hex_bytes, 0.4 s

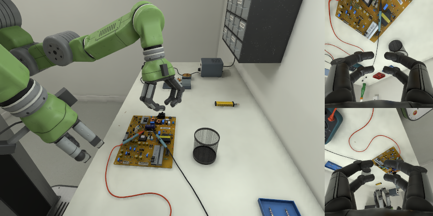R -179 285 282, 26 93 27, -72 0 69, 20, tips 18 -18 130, 18 18 131, -18 18 131, -18 -18 131. L -4 308 451, 16 95 -27, 85 0 53, 20, tips 18 18 130, 18 -18 131, -18 -18 131, -18 18 131. Camera 504, -2 56 83, 100 4 0

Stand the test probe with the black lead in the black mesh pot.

8AE8099BB800800800D6F8008008008008008008008008008008008008958069C2800800800D7E800800800800800800800800800800800800
